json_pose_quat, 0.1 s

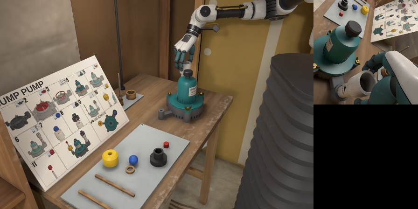R 389 -428 965, 1 0 -100, 63 78 0, 54, tips 13 12 124, 24 83 126, 6 80 125, -10 40 59, -22 40 53. Base. Camera 441 643 1410, 6 -85 -52, -100 -7 0
{"arm": {"position": [0.389, -0.428, 0.965], "rotation": [0.003, 0.334, 0.942, 0.000], "gripper": 0.054, "thumb": [0.013, 0.012, 0.124], "index": [0.024, 0.083, 0.126], "middle": [0.006, 0.080, 0.125], "ring": [-0.010, 0.040, 0.059], "little": [-0.022, 0.040, 0.053]}, "base": [0.000, 0.000, 0.000]}

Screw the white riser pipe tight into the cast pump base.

{"arm": {"position": [0.389, -0.426, 0.966], "rotation": [-0.001, 0.144, 0.990, -0.001], "gripper": 0.061, "thumb": [0.014, 0.009, 0.124], "index": [0.024, 0.085, 0.125], "middle": [0.007, 0.085, 0.125], "ring": [-0.010, 0.040, 0.064], "little": [-0.021, 0.039, 0.058]}}
